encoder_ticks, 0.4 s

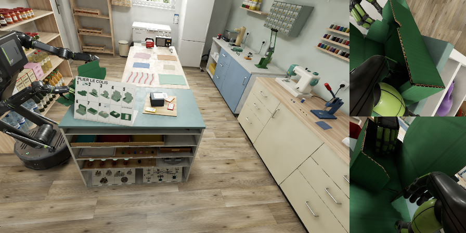R joints 3 30 -10 123 38 -57 -4, 460 -165 900, 32 19 -93, 80 47 38, 42, tips 15 18 125, 21 75 125, 4 75 125, -12 76 122, -28 78 109. L joints 63 15 -50 46 86 -83 -103, 594 90 878, 26 -10 -96, 45 89 4, 96, tips 15 9 124, 21 -102 125, 4 -102 125, -13 -102 122, -28 -101 104. Torso joints 443. Base. Camera 1001 -1381 1701, 21 75 -63, 98 -17 12
2086,2394,1929,3449,2485,1396,2002,42,15,18,125,21,75,125,4,75,125,-12,76,122,-28,78,109,2765,2218,1481,2575,3027,1104,874,96,15,9,124,21,-102,125,4,-102,125,-13,-102,122,-28,-101,104,443,0,0,2048

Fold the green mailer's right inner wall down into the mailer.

2159,2369,1839,3467,2397,1289,2010,41,15,19,124,21,75,126,5,75,125,-12,76,122,-28,78,109,2762,2216,1473,2578,3016,1112,877,96,15,9,124,23,-109,122,4,-102,125,-13,-102,122,-28,-102,104,443,0,0,2048
